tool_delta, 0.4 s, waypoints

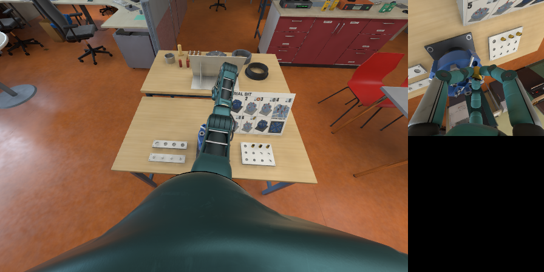R 114 590 523, 24 93 -27, 64 -36 -68, 14, tips 0 -14 152, 14 8 152, -13 7 152. Camera 854, 0 85 53, 100 0 0

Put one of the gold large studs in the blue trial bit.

R429437483492500519486t500509496i487493493m512493493
